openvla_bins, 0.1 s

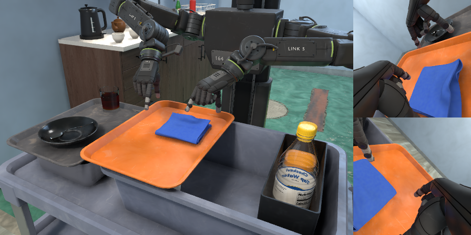R -71 -50 825, 6 91 41, -27 41 -87, 60, tips 12 -10 103, 12 89 104, 5 36 62, -8 33 56, -18 33 50. L 74 -23 779, -19 91 36, 91 3 41, 60, tips 13 11 103, 13 -87 104, 5 -37 62, -8 -34 56, -18 -32 50. Camera 1291, 0 -90 -43

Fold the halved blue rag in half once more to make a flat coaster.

133 133 127 125 134 122 189 128 128 128 128 128 128 128 128 128 128 128 128 128 128 128 128 129 128 130 114 128 188 128 128 128 128 128 128 128 128 128 128 128 128 128 128 128
